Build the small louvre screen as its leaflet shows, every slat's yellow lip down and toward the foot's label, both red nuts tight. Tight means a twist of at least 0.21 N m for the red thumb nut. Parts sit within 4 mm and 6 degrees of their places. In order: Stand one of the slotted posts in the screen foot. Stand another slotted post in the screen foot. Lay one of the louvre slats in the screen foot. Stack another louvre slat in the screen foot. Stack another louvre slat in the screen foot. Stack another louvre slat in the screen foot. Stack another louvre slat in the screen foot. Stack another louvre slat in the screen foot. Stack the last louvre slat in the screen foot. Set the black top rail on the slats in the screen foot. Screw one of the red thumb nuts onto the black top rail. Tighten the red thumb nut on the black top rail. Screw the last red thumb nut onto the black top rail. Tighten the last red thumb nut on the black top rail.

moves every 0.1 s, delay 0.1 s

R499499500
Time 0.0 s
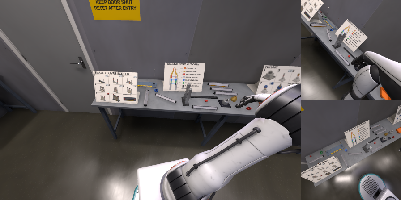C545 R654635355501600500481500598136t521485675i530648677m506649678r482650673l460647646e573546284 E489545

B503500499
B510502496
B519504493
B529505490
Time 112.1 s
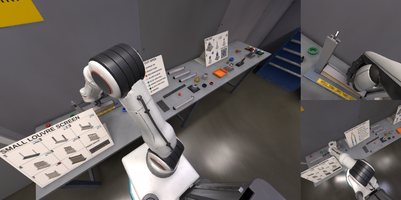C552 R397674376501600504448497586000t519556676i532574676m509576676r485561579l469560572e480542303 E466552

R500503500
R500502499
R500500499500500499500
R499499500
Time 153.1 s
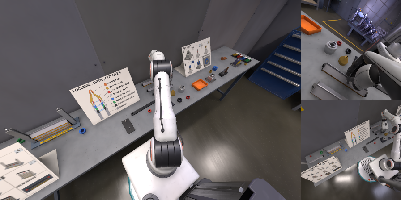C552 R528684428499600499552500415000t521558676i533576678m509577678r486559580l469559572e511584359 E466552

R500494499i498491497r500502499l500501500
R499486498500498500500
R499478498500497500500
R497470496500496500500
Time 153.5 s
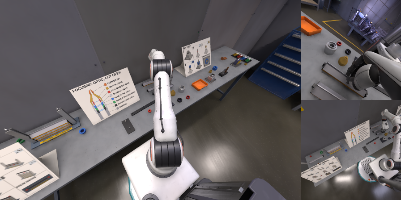C552 R528682428499600499553500415000t521559676i533576678m509576678r486561580l469560572e511582358 E466552

R494464493500494500500
R486464486500491500500
R476472477500488499500
R469480470500486499500
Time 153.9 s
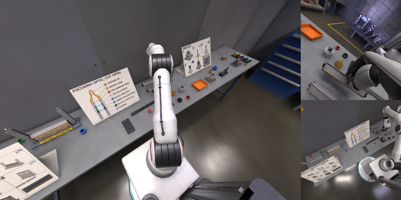C552 R525668425498600499561501421000t521559676i533576678m509576678r486561580l469560572e509571352 E466552

R466483467499484500500
R467485466499484500500
R467487465499484499500
R466487464499484499500
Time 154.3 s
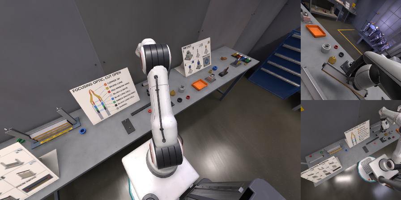C552 R510660410499600500580501440000t521559676i533576678m509576678r486561580l469560572e501552333 E466552

R466486465499484500500
R466486466499484501500
R466486466499485500500
R466486467499485500500
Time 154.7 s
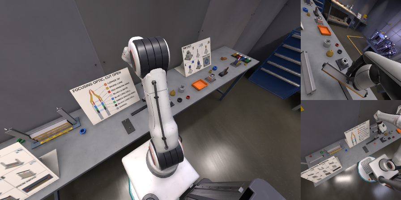C552 R495654395500600500592500462000t521559676i533576678m509576678r486561580l469560572e497542317 E466552

R466487469499484500500
R467487470499484500500
R465487469499484501500
R464488469499484501500
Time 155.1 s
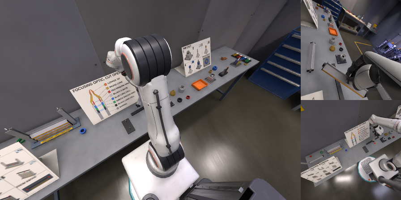C552 R480649382501600499599499486000t521559676i533576678m509576678r486561580l469560572e496537304 E466552

R465490472499484500500
R462491473499483500500
R459491473499483500500t501518493m499490495
R460491474499484501500
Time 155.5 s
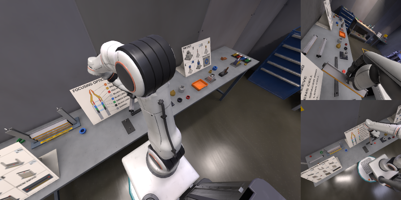C552 R466645371501600499600499508000t521559676i533576678m509576678r486561580l469560572e496535297 E466552

R461490475499483501500
R462489474500483501500
R461489474500483501500
R460489475499483501500
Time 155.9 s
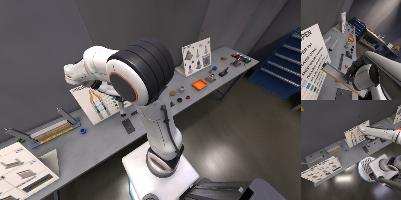C552 R446640358502600500593498537000t521558676i533576678m509576678r486561580l469560572e494535290 E466552

R459489476499483501500
R461489477499483501500
R463490478499483501500
R463490478500483501500
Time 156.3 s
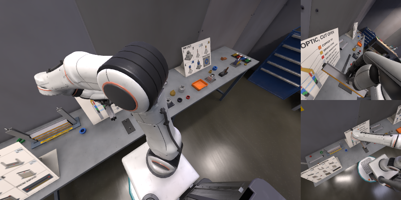C552 R428635348503600500580498560000t521558676i533576678m509576678r486561580l469560572e491535287 E466552

R463489476500483501500
R463490477499483501500
R460491478499482501500
R458493481500483501500
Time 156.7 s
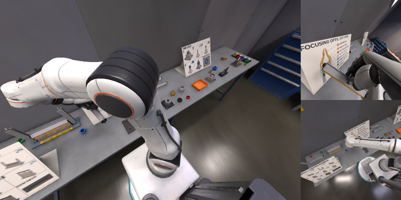C552 R411631338504600501561497579000t521558676i533576678m509576678r486561580l469560572e487536285 E466552

R455494484500482501500
R453495486500481501500
R453496486500481502500
R454497486500482502500
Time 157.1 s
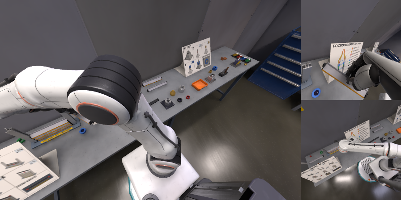C552 R391629331504600502537496593000t521558676i533576678m509576678r486561580l469560572e478539283 E466552

R454497487500482502500
R454497489500482502500
R456498489500482502500
R456498490500482502500
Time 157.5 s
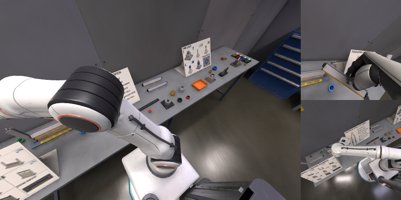C552 R370629325503600503511496599000t521558676i533576678m509576678r486561580l469560572e469544281 E466552

R454497492500481502500
R457497497500481502500
R464496503500482502500
R470494508501482503500
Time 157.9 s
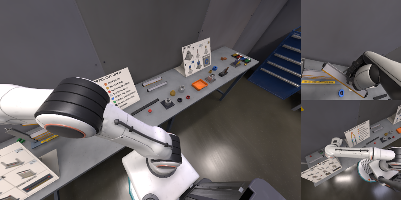C552 R352628322503600504485496599000t521558676i533576678m509576678r486561580l469560572e463549281 E466552

R470494509501482504500
R471497510501482504500
R473499510501483503500
R478503510501486503500
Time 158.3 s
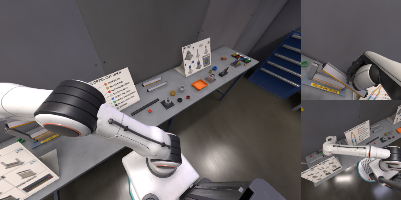C552 R336627325500600506456494590000t521558676i533576678m509576678r486561580l469560572e458552284 E466552

R484509508501491503500
R490511507500496502500
R495510506500499502500
R499506504
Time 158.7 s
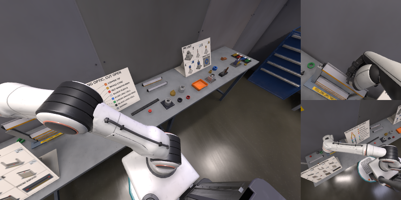C552 R329631328498600507446493584000t521558676i533576678m509576678r486561580l469560572e455555286 E466552

R501502502
hold
hold
hold
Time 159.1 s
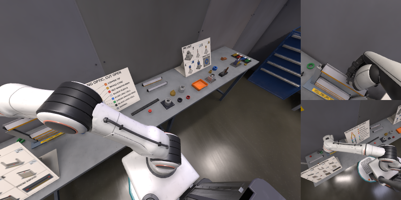C552 R329633328497600507446492584000t521558676i533575678m509576678r486561580l469560572e455555286 E466552

hold
hold
R503498500
hold
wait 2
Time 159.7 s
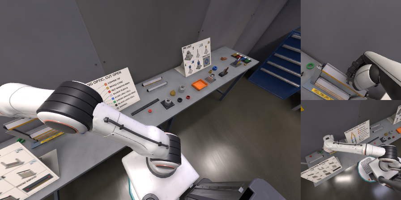C552 R329632328496600507446492584000t521558676i533576678m509576678r486561580l469560572e456555286 E466552

R502499500
R503499501
R503500501500501499500
R503501501500502499500
R502502501501502499500
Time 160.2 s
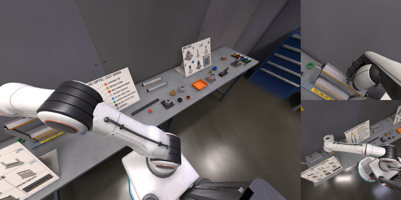C552 R330633329497600507446493584000t521558676i533576678m509576678r486561580l469560572e455555286 E466552

R502501501501502499500
R502500501
R502499501500501500500
hold
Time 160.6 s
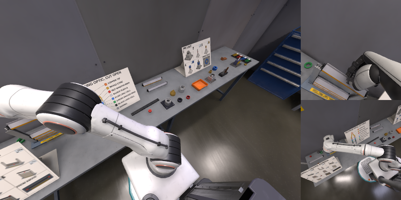C552 R330634330499600508449493585000t521558676i533576678m509576678r486561580l469560572e454556286 E466552

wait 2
R501499500
R501499500500499500500
R501499500
R501499499500499500500
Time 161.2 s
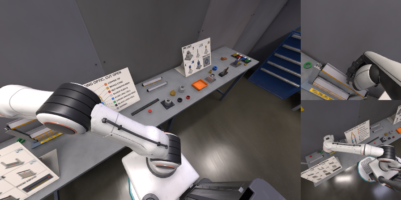C552 R330634330499600508448493585000t521558676i533576678m509576678r486561580l469560572e454556286 E466552

R501500499500498501500
R501501499
R502502500
R502503499
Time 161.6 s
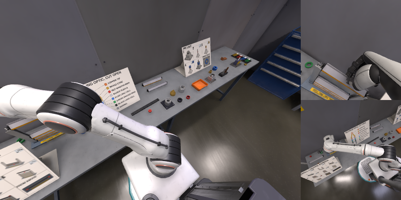C552 R330635330498600508447493584000t521558676i533576678m509576678r486561580l469560572e455556286 E466552

R501503500
R501503500
R502503500
R502503500
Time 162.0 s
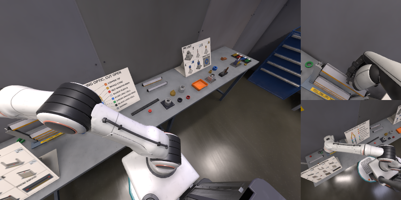C552 R330637330498600507447493584000t521558676i533576678m509576678r486561580l469560572e454556286 E466552

R502501500
R502500500t501518494m499489494
R502499500
hold
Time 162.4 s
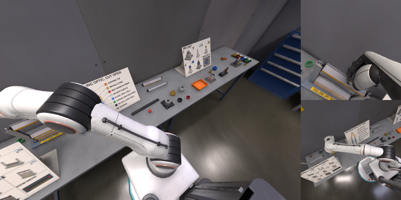C552 R330638330498600507447493584000t521558676i533576678m509576678r486561580l469560572e454556286 E466552

hold
R501500500
R501502500
R501505500
R502508499
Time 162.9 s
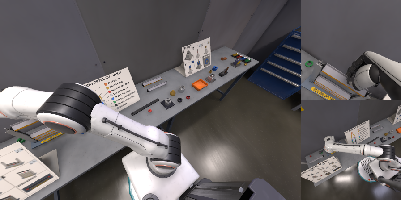C552 R330639330498600507447493584000t521558677i533576678m509576677r486561580l469560572e454556286 E466552

R501512499
R501515499500500500500
R501517499
R501517499
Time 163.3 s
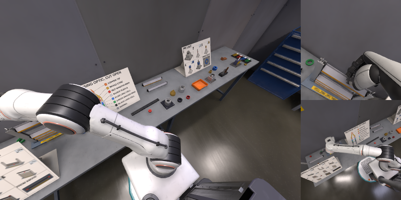C552 R330645329498600507447493584000t521558677i533576678m509576677r486561580l469560572e453558286 E466552

R501516500
R501515500
R501514500
R501510499
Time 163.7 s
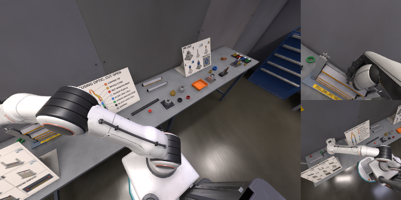C552 R329654329498600507447493584000t521558677i533576678m509576677r486561580l469560572e450560287 E466552

R501505500
R501502500
hold
R501499499
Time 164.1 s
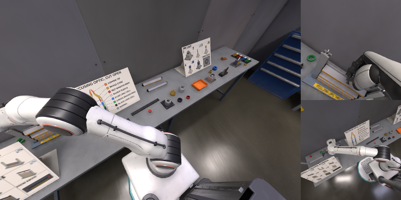C552 R329657329498600507447493584000t521558677i533576678m509576677r486561580l469560572e450561287 E466552

R501499499
R500499499
hold
hold
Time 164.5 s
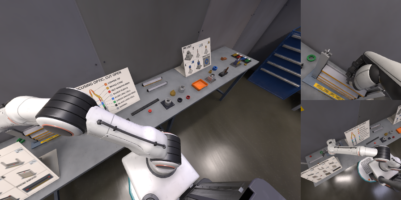C552 R329657329498600507447493584000t521558677i533575678m509576677r486561580l469560572e449561287 E466552

hold
Rt501509497i499496498m499495497
R500499500t501500500i500499500m500499500
Rt500499500i500501500m500501500
Rt500499500i500502500m500502500
R501499499t500499500i500503500m500502500
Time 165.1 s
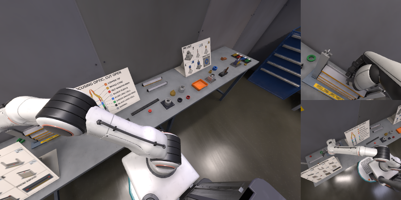C552 R329657329498600507447493584000t520555677i533576678m509577678r486561580l469560572e449561287 E466552

Rt500498500i500503500m500503500
Rt501493500i500507500m500507500r500497504l501497503
Rr500498504l500498504
Rr500497509l501497508
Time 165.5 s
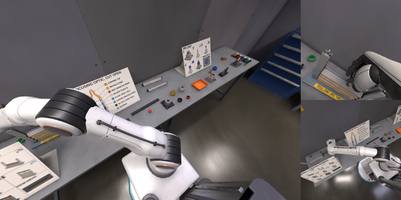C552 R329657329498600507447493584010t521551677i533582678m509583678r486559582l469558574e449561287 E466552

Rl501499505
Rr500500505
Ri501500500r500500503l501500502
Rr500500503l500500502
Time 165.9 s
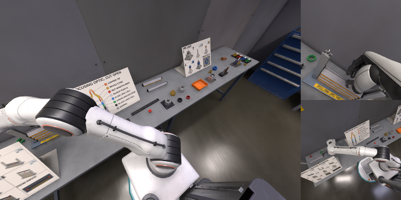C552 R329657329498600507447493584015t521548677i533585678m509585678r486558590l469556580e449561287 E466552

Rr500500503l500500502
Rr500499502l500500502
Rl501500502
hold
Rl501499501
hold
R502497499500501500500t500495500i500505500m500504500
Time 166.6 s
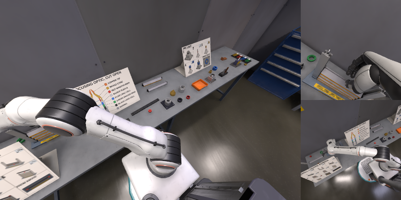C552 R329657329498600507447493584015t521548677i534585678m509585678r486557594l470555584e449561287 E466552

R504496498500502500500
R506494495499505500500
R510493492499508499500
R512489488499511499500
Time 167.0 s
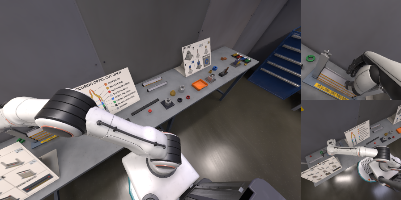C552 R330656327499600506452494587024t521544677i534589678m509589678r486557594l470555584e450561286 E466552

R514486483498514499500
R517484483497517499500
R521486486497518499500
R527489489498518499500
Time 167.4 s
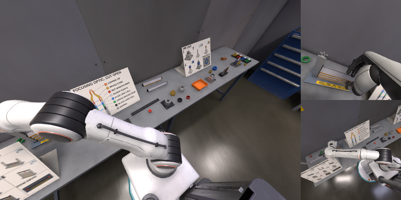C552 R338649320500600503476498597024t521543677i534590678m509589678r486557594l470555584e451559282 E466552

R534493492499518499500
R539495495499518499500
R541496496499518499500
R541496496499518498500
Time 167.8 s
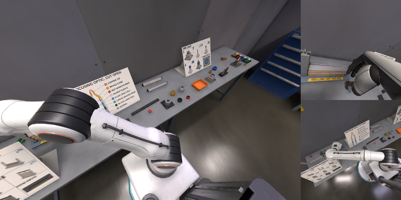C552 R354647317500600501503499600025t521543677i534590678m509589678r486557594l470555584e457553280 E466552

R540495495499518498500
R540496498499518498500
R541497504499518498500
R542498511499518499500
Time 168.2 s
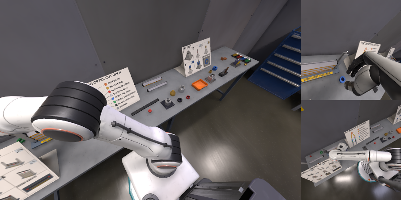C552 R371646317500600500530500595025t521543677i534590678m509589678r486557594l470555584e464548280 E466552

R543499517499517499500
R545501521499516499500
R546502523499517499500
R546502524500517499500
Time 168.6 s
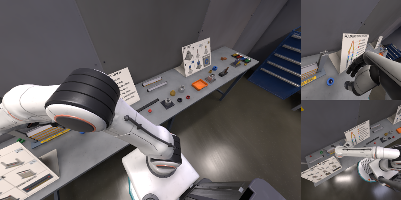C552 R387646323499600498550502586025t521543677i534590678m509589678r486557594l470555584e470544283 E466552

R545501525500516499500
R544501525499516500500
R544501525499517500500
R544501524500517499500
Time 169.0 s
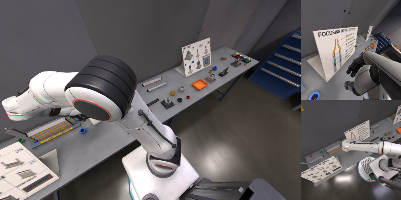C552 R409647335497600497572504569025t521543677i534590678m509589678r486557594l470555584e480539287 E466552

R543500523500516499500
R544500523499516499500
R544501523499516500500
R545501523500516500500
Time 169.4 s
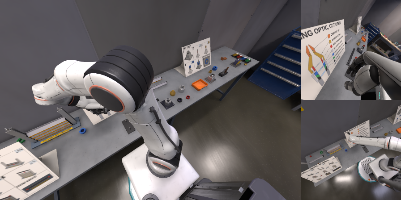C552 R424648344496600497585505552025t521543677i534590678m509589678r486557594l470555584e486537289 E466552

R546500522500517499500
R545500522500517499500
R545501524500516500500
R544501525500516500500
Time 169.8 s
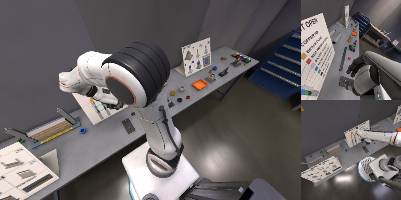C552 R446648355493600497596507527025t521543677i534590678m509589678r486557594l470555584e495535292 E466552

R543502525500516500500
R539504527500516500500
R535506531500515500500
R532506534501515500500
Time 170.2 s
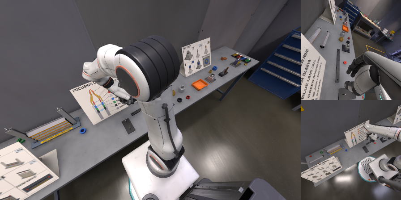C552 R461650365491600498599509505025t521543677i534590678m509589678r486557594l470555584e497535295 E466552

R531506535501515500500
R531506535502515501500
R531506534502515501500
R531505534502515501500
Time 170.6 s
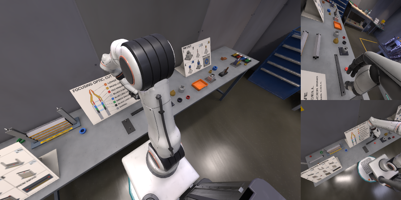C552 R474653380489599501598511482025t521543677i534590678m509589678r486557594l470555584e497537304 E466552

R531505536501514501500
R532505537501514501500
R531507536502515501500
R531507534502515501500
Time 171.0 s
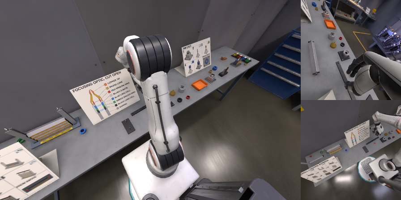C552 R489656398487599504590513458025t521543677i534590678m509589678r486557594l470555584e498543319 E466552

R532506534502514501500
R532504535502514501500
R531503535502515501500
R531504535502515502500
